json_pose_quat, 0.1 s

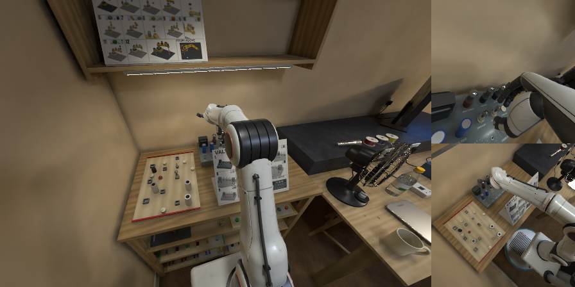R 779 -135 995, 11 -6 -99, 63 -77 12, 36, tips 21 38 176, 34 95 178, 9 95 178, -14 57 94, -30 55 84. Base. Camera 26 133 1545, 77 -21 -61, -27 -96 0
{"arm": {"position": [0.779, -0.135, 0.995], "rotation": [0.046, 0.939, 0.339, 0.044], "gripper": 0.036, "thumb": [0.021, 0.038, 0.176], "index": [0.034, 0.095, 0.178], "middle": [0.009, 0.095, 0.178], "ring": [-0.014, 0.057, 0.094], "little": [-0.030, 0.055, 0.084]}, "base": [0.000, 0.000, 0.000]}

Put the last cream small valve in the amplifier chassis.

{"arm": {"position": [0.763, -0.104, 0.999], "rotation": [0.036, 0.915, 0.399, 0.052]}}
